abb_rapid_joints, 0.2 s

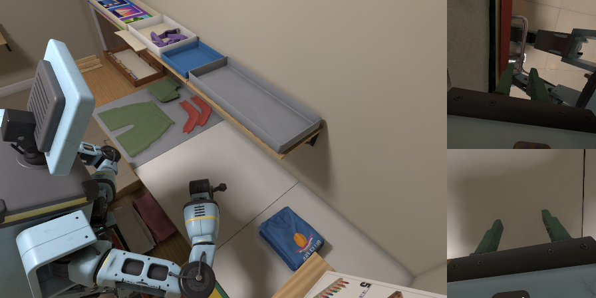R joints 97 53 -81 110 71 -79 -123, 508 -245 852, 18 7 -98, 1 -100 -7, 70. L joints 69 1 -99 127 51 -99 27, 116 -61 777, -17 -12 -98, -98 10 16, 28. Torso joints 409. Base. Camera 201 -669 1831, 44 49 -75, 77 -64 3
T_ROB_R: MoveAbsJ [97.2,52.9,-80.6,110.2,70.6,-79.0,-123.0], vmax, fine, tool0;
T_ROB_R: g_MoveTo 70.0;
T_ROB_L: MoveAbsJ [69.5,0.8,-98.7,126.8,50.7,-99.3,27.4], vmax, fine, tool0;
T_ROB_L: g_MoveTo 28.1;
Set_torso [408.8];
Set_base [0.0,0.0,0.0];

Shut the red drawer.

T_ROB_R: MoveAbsJ [97.4,52.5,-80.2,107.9,70.3,-78.4,-124.9], vmax, fine, tool0;
T_ROB_L: MoveAbsJ [67.7,0.8,-99.7,126.2,47.1,-98.8,31.1], vmax, fine, tool0;
Set_base [0.1,-0.1,0.0];
